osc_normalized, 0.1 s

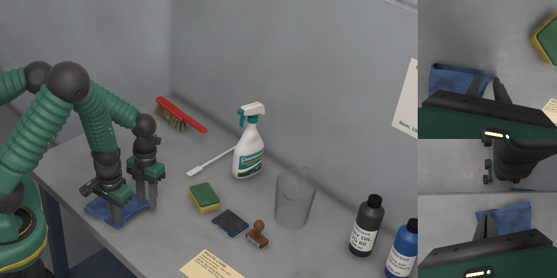R 373 -199 897, 8 2 -100, -20 98 0, 4. L 485 -208 900, -7 -12 -99, 20 -97 10, 32. Base. Camera -319 -1213 2130, 58 55 -61, 72 -70 5

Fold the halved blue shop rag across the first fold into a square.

[0.000, 0.000, 0.000, 0.000, 0.000, 0.000, 0.88, -0.003, 0.016, 0.000, 0.004, 0.004, 0.000, 0.78, 0.000, 0.000, 0.000]
